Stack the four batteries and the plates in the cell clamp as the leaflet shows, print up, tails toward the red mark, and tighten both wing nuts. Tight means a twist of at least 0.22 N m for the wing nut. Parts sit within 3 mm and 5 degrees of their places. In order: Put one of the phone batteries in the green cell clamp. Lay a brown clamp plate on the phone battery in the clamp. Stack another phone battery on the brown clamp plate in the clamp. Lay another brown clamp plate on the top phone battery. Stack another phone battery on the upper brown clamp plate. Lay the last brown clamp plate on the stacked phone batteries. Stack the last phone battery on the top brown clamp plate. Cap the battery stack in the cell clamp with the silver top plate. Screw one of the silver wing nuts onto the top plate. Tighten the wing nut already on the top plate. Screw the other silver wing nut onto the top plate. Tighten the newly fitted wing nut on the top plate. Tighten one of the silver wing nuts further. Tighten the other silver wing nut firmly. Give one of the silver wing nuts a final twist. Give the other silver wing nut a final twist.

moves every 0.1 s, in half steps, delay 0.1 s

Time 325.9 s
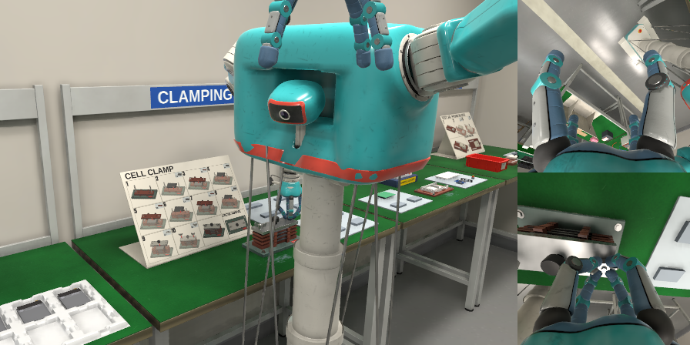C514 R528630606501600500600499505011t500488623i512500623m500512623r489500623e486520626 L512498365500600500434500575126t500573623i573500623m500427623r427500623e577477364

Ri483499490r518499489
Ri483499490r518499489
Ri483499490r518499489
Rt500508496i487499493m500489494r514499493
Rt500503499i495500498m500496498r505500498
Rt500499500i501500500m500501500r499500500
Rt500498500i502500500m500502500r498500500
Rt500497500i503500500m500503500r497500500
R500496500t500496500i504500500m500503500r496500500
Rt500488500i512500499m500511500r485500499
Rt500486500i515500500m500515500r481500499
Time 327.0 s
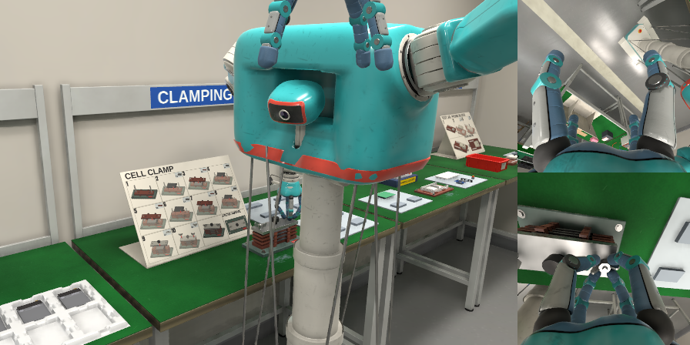C514 R528630606501600500600499505020t500483623i517500624m500517623r484500624e486520626 L512498365500600500434500575126t500573623i573500623m500427623r427500623e577477364

Rt500489500i512500500r486500500
Rr494500500
hold
Rt500499500
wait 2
R500498500500480500500
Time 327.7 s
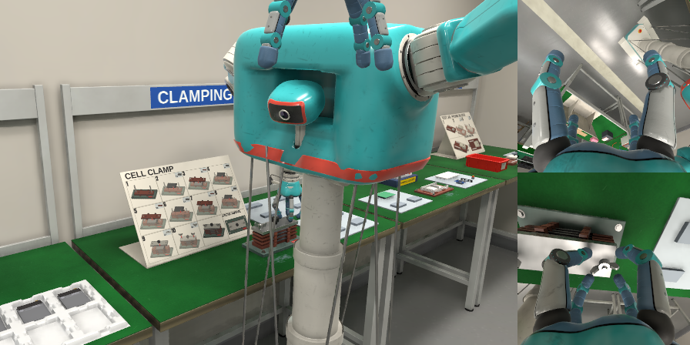C514 R528630606501600500600499505048t500469623i531500624m500531623r469500623e486520626 L512498365500600500434500575126t500573623i573500623m500427623r427500623e577477364

R500496500500456500500
R500496500500430500500
R500498500500410500500
R500498500500402500500e473522491
R500498502500402500500
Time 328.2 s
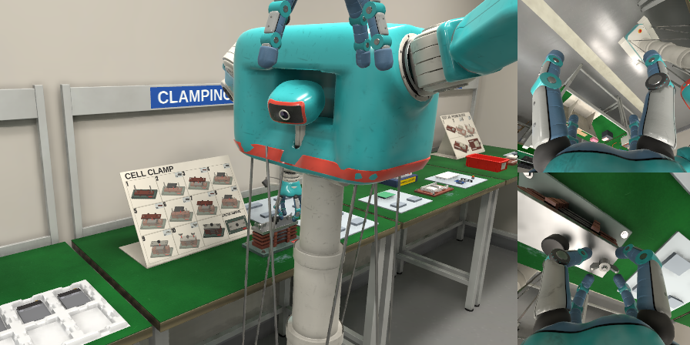C514 R528629606501600500585499552048t500469623i531500624m500531623r469500623e482522625 L512498365500600500434500575126t500573623i573500623m500427623r427500623e577477364

R500498500498402500500
R500496500498402500500
R500496500500400500500e475522489
R502496500500402500500
R500498500500402500500
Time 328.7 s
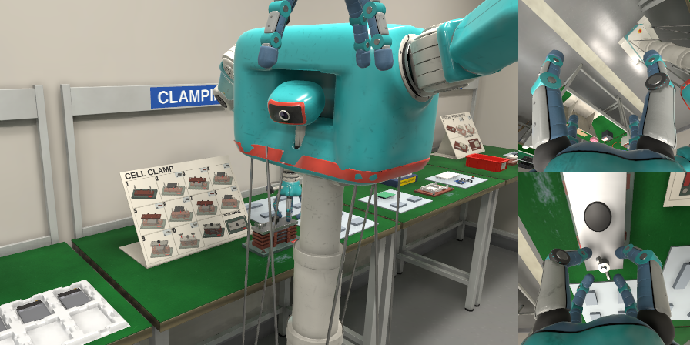C514 R528629606500600500508500600048t500469623i531500624m500531623r469500623e475528622 L512498365500600500434500575126t500573623i573500623m500427623r427500623e576477364

R500498500500400500500
R500498500500402500500e478522484
R500498500500402500500
R498498500500400500500
R500498502500400500500
